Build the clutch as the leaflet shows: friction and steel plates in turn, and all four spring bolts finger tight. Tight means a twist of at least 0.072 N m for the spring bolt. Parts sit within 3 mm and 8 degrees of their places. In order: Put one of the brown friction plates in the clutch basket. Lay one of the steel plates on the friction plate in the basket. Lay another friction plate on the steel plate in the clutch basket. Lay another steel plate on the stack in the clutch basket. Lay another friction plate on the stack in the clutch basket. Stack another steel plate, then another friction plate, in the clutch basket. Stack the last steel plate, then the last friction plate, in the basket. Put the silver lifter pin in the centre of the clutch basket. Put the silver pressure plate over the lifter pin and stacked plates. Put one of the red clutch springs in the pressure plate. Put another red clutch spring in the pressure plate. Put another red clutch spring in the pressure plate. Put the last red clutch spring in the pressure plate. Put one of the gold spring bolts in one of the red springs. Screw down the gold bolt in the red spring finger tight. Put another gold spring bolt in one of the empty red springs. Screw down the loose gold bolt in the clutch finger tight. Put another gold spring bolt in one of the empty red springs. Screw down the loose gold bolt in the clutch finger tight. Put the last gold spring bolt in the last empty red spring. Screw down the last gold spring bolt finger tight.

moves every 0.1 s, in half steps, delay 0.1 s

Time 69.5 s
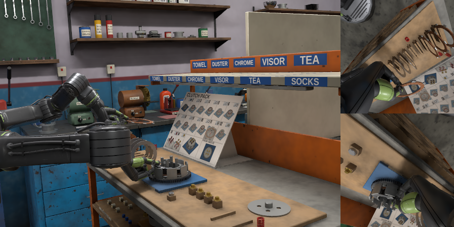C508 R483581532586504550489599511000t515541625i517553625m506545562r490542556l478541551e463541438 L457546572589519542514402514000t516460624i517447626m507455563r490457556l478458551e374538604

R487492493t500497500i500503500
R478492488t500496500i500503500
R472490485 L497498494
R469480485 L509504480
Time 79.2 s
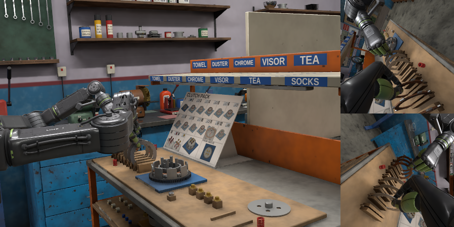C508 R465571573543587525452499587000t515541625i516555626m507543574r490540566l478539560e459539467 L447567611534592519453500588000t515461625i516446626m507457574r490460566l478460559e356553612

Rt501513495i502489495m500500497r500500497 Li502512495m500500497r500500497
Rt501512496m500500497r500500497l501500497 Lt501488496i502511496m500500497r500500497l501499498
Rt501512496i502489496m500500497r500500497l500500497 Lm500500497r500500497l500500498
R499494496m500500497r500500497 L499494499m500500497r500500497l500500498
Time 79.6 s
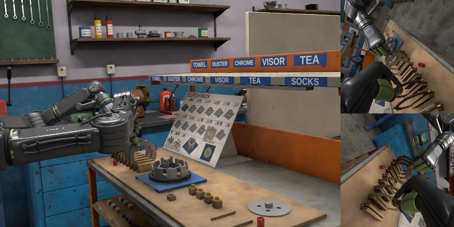C508 R465571573543587524452499587000t515542624i516553625m507543571r490540563l479539557e459539467 L447567611534592519453500588000t515461624i517447626m507457570r490460562l479460556e356553612

R499476496m500500497r500500497l500500498 L499476499
R497456497m500500497r500500497l501501498e497476503 L499456496m500500497r500499497l500499498
R494446497e496468504 L497446494
R490442493500498500500m500500497r500501497l500501498e496470504 L492442494m500500497r500499498l500499498
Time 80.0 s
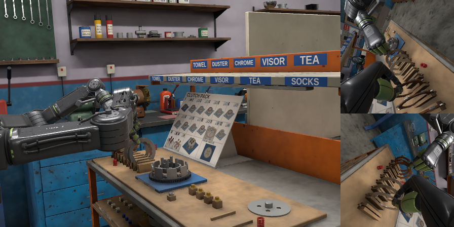C508 R465567573543587525452499587000t515542624i517554626m507543567r490540560l479540554e459536467 L447563611534592519453500588000t515460624i517447626m507457567r490460559l479460554e357551612

R478434485e496464498 L478434485
R467424477499500499500 L467424477503502500500m500499498r500499498l500499498
R463422467495494489500m500501498r499501499l500501499 L463420467510506499500
R470434457489488477500 L468426458520514498500
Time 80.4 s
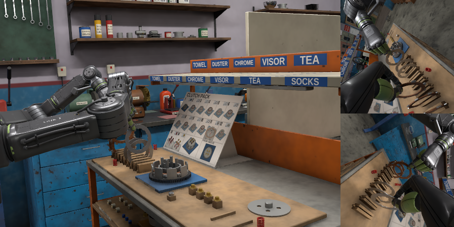C508 R461553571543587524451500587000t515542624i517554626m507543565r490541557l479541552e458528466 L443549609534592519453499588000t515460624i517447626m507456564r490459557l478459552e357545613

R494470453482480464500 L490460452535526497500m500499499r499498499
R518506452476472454500m500501499r500501499l500500499 L511494448548534495500
R529526453471470450500 L522510448552538497500
R529528453473470448500 L524512450554540496500
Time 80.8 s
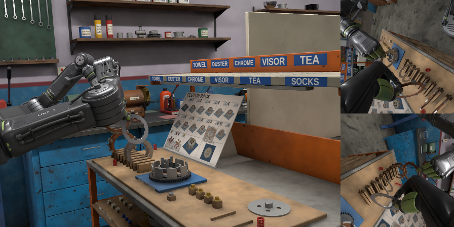C508 R460545561561576522442525577000t515542624i517554626m507545563r490542556l478542551e457521462 L440539599542584535469477592000t515460624i517447626m507455562r490457555l478458551e360539612

R528526451474470447500 L521512452552538494500
R528526451473468446500e504488469 L518514452552538494500
R528526451473468448500e502486468 L518514452552540494500
R531526451473470448500 L521514452552540494500
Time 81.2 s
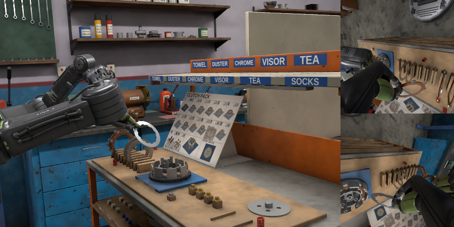C508 R467551551582551526444562554000t515542624i517554626m507545563r490542556l478542551e458519456 L446542590557564551493441581000t515460624i517447626m507455562r490457555l478458551e366538609

R532528450473470448500 L522514454552538494500
R532528450473470448500 L521514455552538494500e517488489
R532530450473470448500 L519512457552538494500e517490489
R534532451474472450500 L519512459551538496500e516494490
